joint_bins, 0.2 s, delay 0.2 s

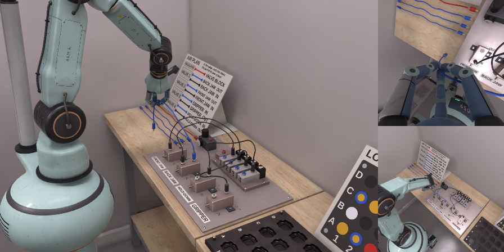R joints -1 5 128 42 41 78, 386 119 221, 14 44 -89, -28 -84 -46, 4, tips 0 -15 148, 7 4 146, -7 3 146. Torso joints 318. Camera -279 -1015 755, 53 73 -44, 81 -59 -2

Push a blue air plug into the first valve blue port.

133 125 122 112 135 148 4 128 128 128 128 128 128 128 128 128 128
